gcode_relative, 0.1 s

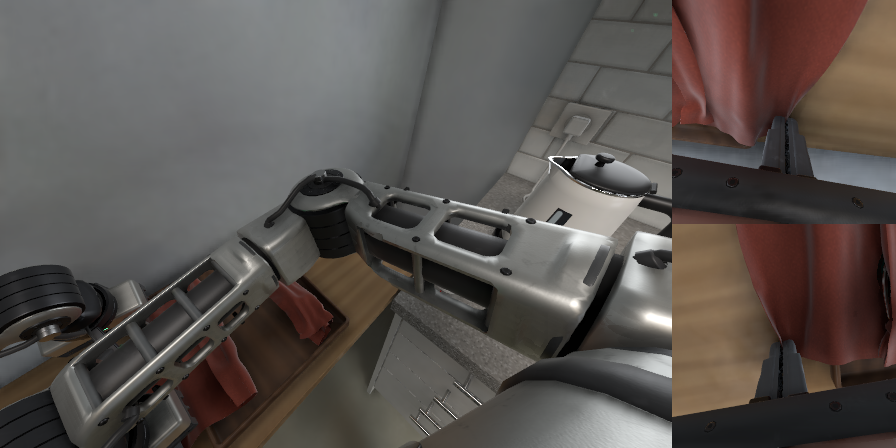R 214 163 14, 7 3 -100, 41 -91 0, 2. L 421 233 16, 35 11 -93, -29 96 0, 2. Base. Head -22 45. Camera 115 -31 450, 66 -27 -71, -38 -93 0

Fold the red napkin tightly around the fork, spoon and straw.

T1 G91 G1 X-0.3 Y-0.8 Z1.0 A0.0 B0.0 C0.0 S0.0
T2 G91 G1 X0.0 Y0.0 Z1.0 A0.0 B0.0 C0.0 S0.0
